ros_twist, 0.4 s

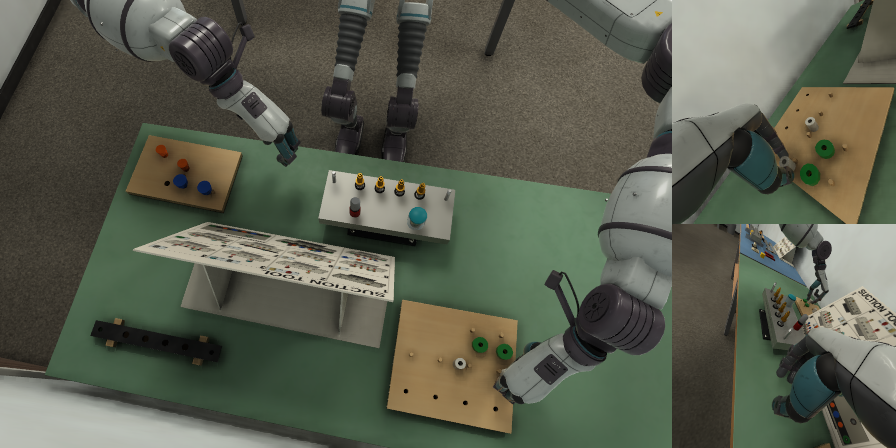R 576 -148 899, 0 0 -100, 53 85 0, 32, tips 21 32 153, 34 84 155, 9 85 154. L 948 383 846, 0 0 -100, -82 57 0, 4, tips 21 -40 153, 24 -75 155, 8 -54 85. Base. Camera 1052 104 1772, -35 -10 -93, -19 98 -3

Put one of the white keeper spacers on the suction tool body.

right_twist: {linear: {x: 0.000, y: 0.000, z: 0.000}, angular: {x: 0.00, y: 0.00, z: 0.00}}
right_gripper: {position: 0.032}
right_thumb: {thumb_x: 0.000, thumb_y: 0.000, thumb_z: 0.000}
right_index: {index_x: 0.000, index_y: 0.000, index_z: 0.000}
right_middle: {middle_x: 0.000, middle_y: 0.000, middle_z: 0.000}
left_twist: {linear: {x: -0.005, y: -0.004, z: 0.065}, angular: {x: 0.00, y: 0.00, z: 0.00}}
left_gripper: {position: 0.000}
left_thumb: {thumb_x: 0.000, thumb_y: 0.000, thumb_z: 0.000}
left_index: {index_x: 0.000, index_y: 0.000, index_z: 0.000}
left_middle: {middle_x: 0.000, middle_y: -0.001, middle_z: -0.012}
cmd_vel: {linear: {x: 0.000, y: 0.000}, angular: {z: 0.000}}
